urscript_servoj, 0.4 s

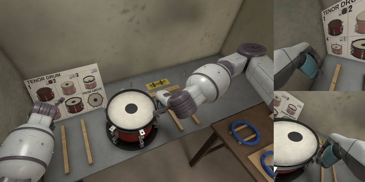R joints 105 54 -91 139 44 -108 114, 565 -197 209, 7 -5 -100, 82 -57 8, 0, tips 21 44 153, 24 71 155, 9 54 83. L joints 104 38 -89 75 49 -69 73, 940 272 143, 0 0 -100, -89 -45 0, 32, tips 22 -32 153, 30 -84 155, 6 -84 154. Torso joints 478. Base. Camera 323 218 877, 47 -47 -75, -71 -70 0
servoj([1.8336, 0.9339, -1.5898, 2.4177, 0.7632, -1.8907, 1.9932]) # right
rq_move(255) # right
set_thumb([0.021, 0.044, 0.153]) # right
set_index([0.024, 0.071, 0.155]) # right
set_middle([0.009, 0.054, 0.083]) # right
servoj([1.8117, 0.6581, -1.5504, 1.3034, 0.8503, -1.2127, 1.2661]) # left
rq_move(187) # left
set_thumb([0.022, -0.032, 0.153]) # left
set_index([0.030, -0.084, 0.155]) # left
set_middle([0.006, -0.084, 0.154]) # left
set_torso([0.478])
set_base([0.000, 0.000, 0.0000])

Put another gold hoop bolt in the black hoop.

servoj([1.8206, 0.9341, -1.5965, 2.4142, 0.7447, -1.8830, 1.9960]) # right
set_thumb([0.022, 0.048, 0.152]) # right
set_index([0.024, 0.068, 0.154]) # right
rq_move(188) # left
set_index([0.030, -0.085, 0.155]) # left
set_base([0.000, 0.000, -0.0003])
